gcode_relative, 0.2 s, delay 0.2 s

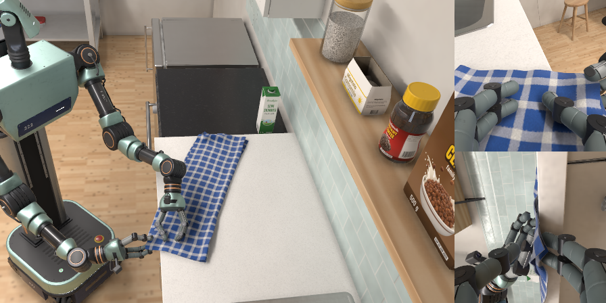R 694 -64 917, 62 76 17, 11 13 -99, 22, tips 0 -20 145, 12 19 146, -12 19 146. L 742 -8 929, 54 -64 -54, -83 -50 -23, 26, tips 0 22 145, 12 -21 147, -12 -21 147. Camera 1348 -701 2194, -38 62 -68, 80 59 9

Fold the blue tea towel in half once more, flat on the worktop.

T1 G91 G1 X0.3 Y0.5 Z-2.7 A0.0 B0.0 C0.0 S7.5
T1 M100 (thumb) 0.0 2.5 0.2
T1 M100 (index) 0.0 -5.0 -0.3
T1 M100 (middle) 0.0 -3.6 0.5
T2 G91 G1 X0.0 Y0.1 Z0.0 A0.0 B0.0 C0.0 S27.7
